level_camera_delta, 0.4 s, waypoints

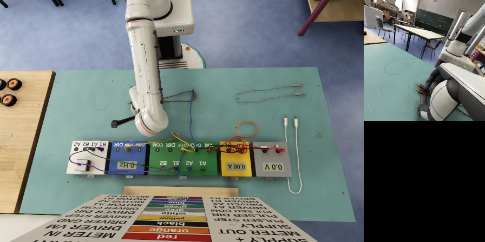R -240 768 325, -31 95 5, -17 -10 98, 4, tips 24 48 154, 25 86 157, 9 61 105, -14 57 94, -30 55 84. Base. Camera 774, -4 95 32, 100 5 0

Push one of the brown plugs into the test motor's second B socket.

R503501482493499499501t500500500i500500500m500500500r500499499l500500500 B500500500
